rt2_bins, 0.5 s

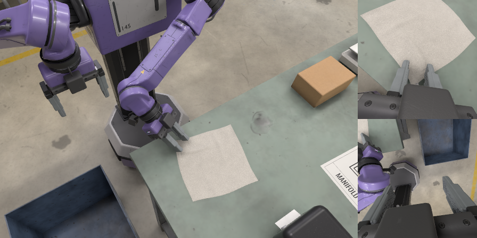R 442 -301 1153, 0 0 -100, 0 -100 0, 94. L 550 -104 921, 59 35 -72, 51 -86 0, 32. Camera 882 -317 1665, -46 29 -84, 53 85 0

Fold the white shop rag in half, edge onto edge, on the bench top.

0 128 128 128 128 128 128 0 128 128 125 128 128 128 168
